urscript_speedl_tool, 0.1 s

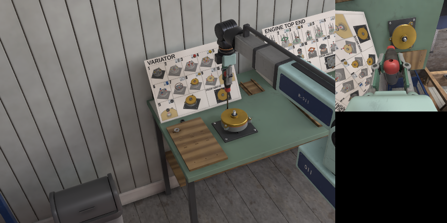R 157 902 1339, 0 100 0, 25 0 -97, 31. Base. Camera 1120, -7 62 78, 99 11 0

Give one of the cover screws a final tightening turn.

speedl(in_tool([-0.006, -0.002, 0.000, -0.01, 0.00, 1.45]), a=5)
rq_move(195)
set_base([0.000, 0.000, 0.00])
